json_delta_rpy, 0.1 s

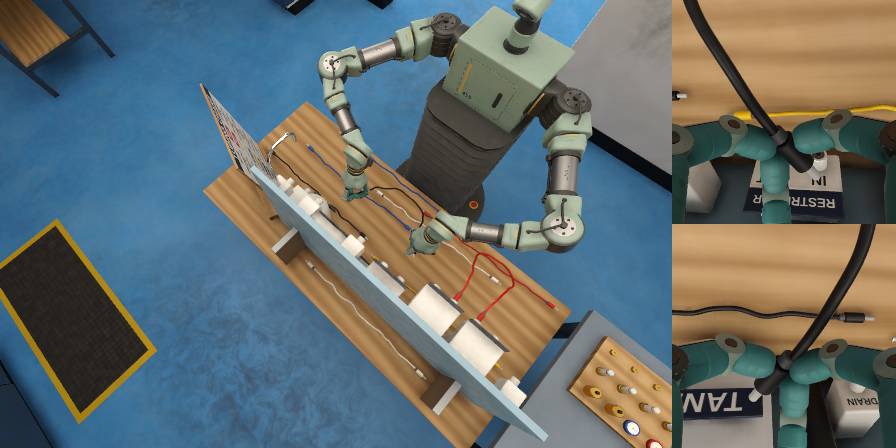R 542 -147 132, 23 10 -97, 41 89 19, 8, tips 0 -15 132, 8 8 131, -4 10 130. L 544 153 140, 17 -14 -97, -39 90 -20, 8, tips 0 14 133, 9 -8 131, -4 -9 131. Base. Camera 910 212 1301, -20 -26 -94, -70 71 -5

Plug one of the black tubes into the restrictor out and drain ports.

{"right": {"position": {"x": 10.3, "y": 19.2, "z": -7.1}, "rotation": {"roll": 0.5, "pitch": -0.1, "yaw": 3.6}, "grip": 0.00}, "left": {"position": {"x": 10.8, "y": -3.9, "z": -8.8}, "rotation": {"roll": -0.4, "pitch": -0.2, "yaw": -3.8}, "grip": 0.00}}
